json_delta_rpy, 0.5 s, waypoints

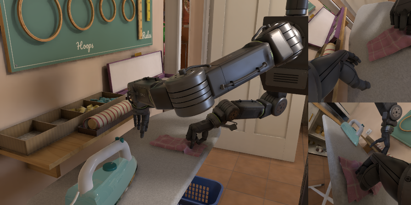R 334 130 889, 25 29 -92, 59 71 38, 0, tips 18 37 67, 14 44 106, 5 36 62, -8 34 56, -19 32 50. L 490 238 958, 4 12 -99, -43 90 9, 60, tips 12 -3 104, 18 -76 105, 4 -76 105, -10 -76 102, -23 -76 91. Base. Camera -9 1013 1366, 48 -82 -30, -86 -50 0

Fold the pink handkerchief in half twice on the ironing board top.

{"right": {"position": {"x": -5.1, "y": 0.0, "z": 1.7}, "rotation": {"roll": -0.1, "pitch": 0.1, "yaw": 0.0}, "thumb": {"thumb_x": -0.2, "thumb_y": -0.3, "thumb_z": 0.3}, "index": {"index_x": 0.0, "index_y": 0.2, "index_z": -1.0}, "middle": {"middle_x": 0.0, "middle_y": -0.2, "middle_z": 0.4}, "ring": {"ring_x": -0.2, "ring_y": -0.7, "ring_z": -0.2}, "little": {"little_x": 0.1, "little_y": 0.0, "little_z": -0.1}}, "left": {"position": {"x": -6.0, "y": 3.1, "z": 0.9}, "rotation": {"roll": -0.6, "pitch": 2.6, "yaw": 2.2}, "thumb": {"thumb_x": 0.0, "thumb_y": -0.5, "thumb_z": 0.0}, "index": {"index_x": 0.0, "index_y": 0.4, "index_z": 0.0}, "middle": {"middle_x": 0.0, "middle_y": -0.2, "middle_z": 0.0}, "ring": {"ring_x": 0.0, "ring_y": 0.5, "ring_z": 0.1}, "little": {"little_x": -0.3, "little_y": -1.1, "little_z": 0.0}}, "base": {"forward": -0.1, "left": -0.1, "turn_left": 0.0}}
